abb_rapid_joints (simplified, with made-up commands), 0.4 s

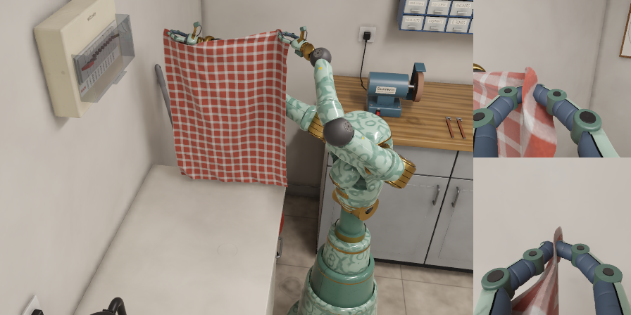R joints 124 66 -67 64 -154 43 -60, 428 -555 1524, 74 -60 30, -63 -78 0, 0, tips 0 -3 96, 0 5 96. L joints 130 -16 -47 81 61 -38 143, 147 -286 1544, 5 -98 18, -100 -5 0, 0, tips 0 -9 94, 0 -14 96. Torso joints 439. Camera 1179 923 2169, -46 -67 -58, -82 57 -1
T_ROB_R: MoveAbsJ [124.2,66.0,-67.0,63.9,-153.8,43.0,-60.1], v10, fine, tool0;
T_ROB_R: g_MoveTo 0.0;
T_ROB_R: Set_thumb [0.0,-2.9,95.8];
T_ROB_R: Set_index [0.0,5.2,96.4];
T_ROB_L: MoveAbsJ [130.3,-15.7,-46.9,81.3,61.3,-37.8,142.9], v10, fine, tool0;
T_ROB_L: g_MoveTo 0.0;
T_ROB_L: Set_thumb [0.0,-8.6,94.0];
T_ROB_L: Set_index [0.0,-14.4,95.8];
Set_torso [438.6];

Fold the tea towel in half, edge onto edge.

T_ROB_R: MoveAbsJ [123.5,66.2,-67.2,63.4,-154.2,41.5,-59.8], v10, fine, tool0;
T_ROB_R: Set_thumb [0.0,30.3,61.9];
T_ROB_R: Set_index [0.0,-32.6,44.5];
T_ROB_L: MoveAbsJ [130.2,-15.4,-46.9,82.1,61.0,-38.0,143.2], v10, fine, tool0;
T_ROB_L: Set_thumb [0.0,-31.6,63.2];
T_ROB_L: Set_index [0.0,25.4,53.8];
